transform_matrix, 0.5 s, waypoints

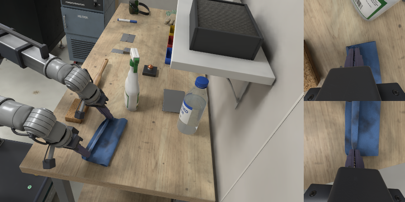R 636 -177 29, 32 28 -91, 94 -20 27, 2. L 666 9 30, 33 28 -90, 94 -20 28, 2. Camera 837 -596 714, -1 73 -68, 99 12 12
right matrix: 0.105 0.943 0.317 0.636 0.939 -0.199 0.281 -0.177 0.328 0.268 -0.906 0.029; gripper: 0.002
left matrix: 0.103 0.940 0.327 0.666 0.940 -0.199 0.277 0.009 0.326 0.279 -0.904 0.030; gripper: 0.002

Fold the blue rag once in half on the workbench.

right matrix: 0.132 0.977 0.170 0.625 0.940 -0.177 0.290 -0.175 0.313 0.122 -0.942 0.021; gripper: 0.000
left matrix: 0.130 0.975 0.181 0.654 0.939 -0.180 0.293 0.011 0.318 0.131 -0.939 0.022; gripper: 0.000
